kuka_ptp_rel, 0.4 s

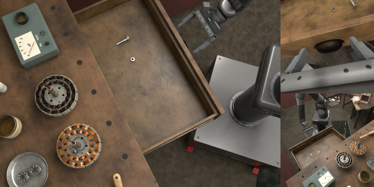R joints 115 34 -13 138 93 60 12, -40 -418 86, 58 -56 -59, -70 -71 0, 110. Camera 492 -436 1132, -25 -8 -97, -31 95 0

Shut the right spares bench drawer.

PTP_REL {A1 -0.11, A2 6.00, A3 1.33, A4 -1.50, A5 4.60, A6 1.34, A7 -5.46}
